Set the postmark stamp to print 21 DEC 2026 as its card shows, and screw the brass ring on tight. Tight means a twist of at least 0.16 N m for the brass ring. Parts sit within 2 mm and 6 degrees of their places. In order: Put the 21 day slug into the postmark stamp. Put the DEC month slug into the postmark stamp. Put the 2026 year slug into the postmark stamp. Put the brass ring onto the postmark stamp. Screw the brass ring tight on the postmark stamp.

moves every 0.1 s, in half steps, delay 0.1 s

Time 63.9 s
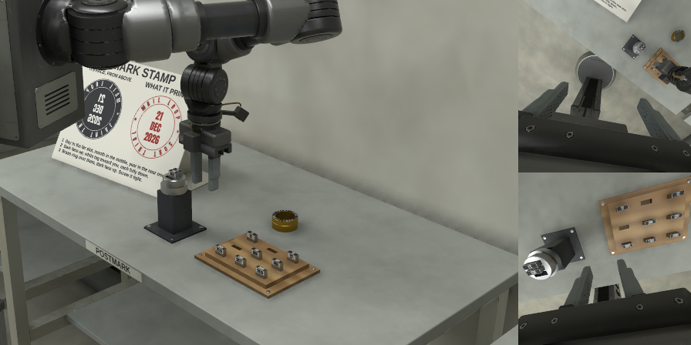C523 R473678655500600500569500428040e523583628 L407591677500600500592500461110e345505695

R556518432e528508390
R555518434
R555520434
R552522433
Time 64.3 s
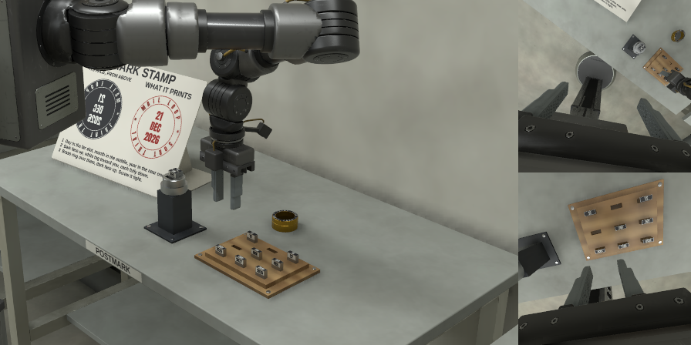C523 R485682641500600500569500428040e527585604 L407591677500600500592500461110e345506695

R551526437
R548530441
R543534448
R532544459
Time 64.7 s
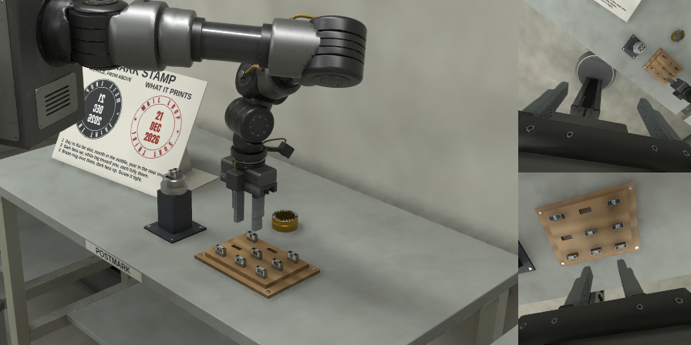C523 R495688628500600500569500428040e526588584 L407591677500600500592500461110e345506695

R521552475
R510558488e500522500
R502558499e502526515
R499552502e502524521
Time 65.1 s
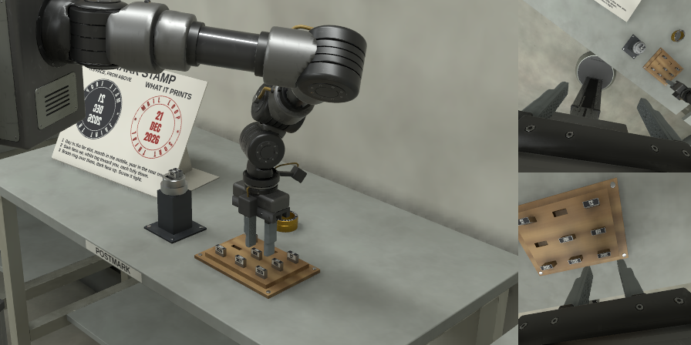C523 R499699623500600500569500428040e525592583 L407591677500600500592500461110e345506695

R499544502
R500534500
R498526499
R500514500
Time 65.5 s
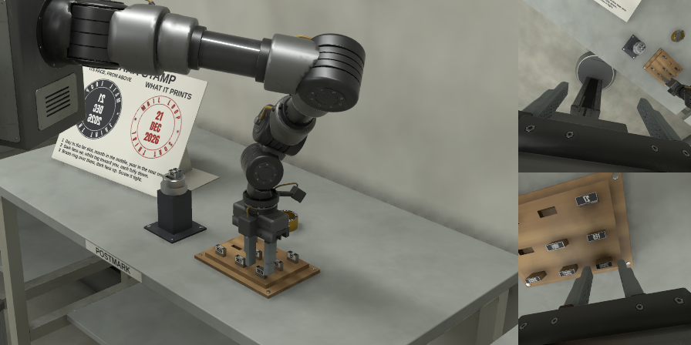C523 R499708623500600500569500428040e525595587 L407591677500600500592500461110e345506695

hold
R500500500
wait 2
R500498500500500500497
hold
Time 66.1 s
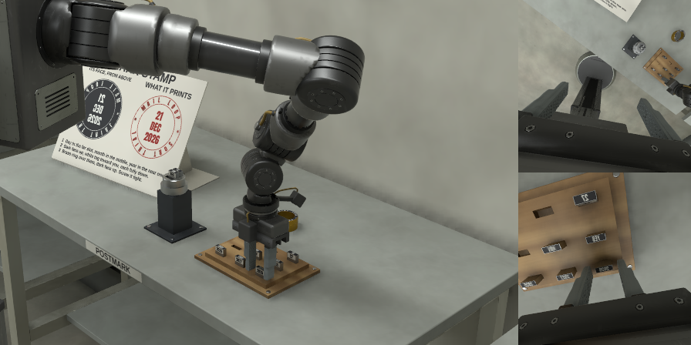C523 R499709623500600500569500428040e525596587 L407591677500600500592500461110e345506695

hold
R498500499500500500497
hold
hold
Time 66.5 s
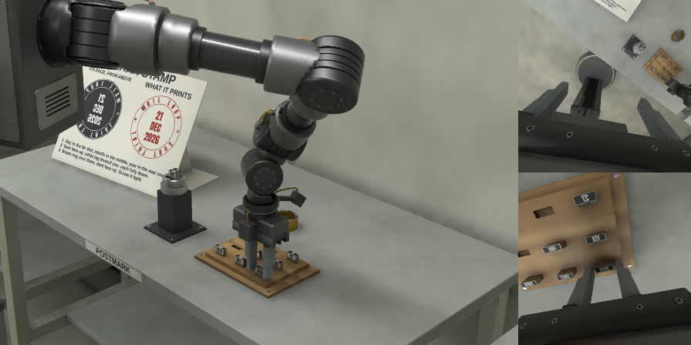C523 R499709623500600500569500428034e525596587 L407591677500600500592500461110e345506695

R500500500500500500497
hold
R500500500500500500497
hold
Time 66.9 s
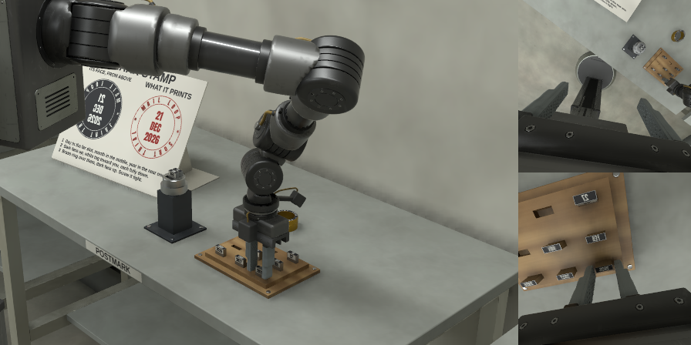C523 R499709623500600500569500428028e525596587 L407591677500600500592500461110e345506695

R500500500500500500497
hold
R500500500500500500497
hold
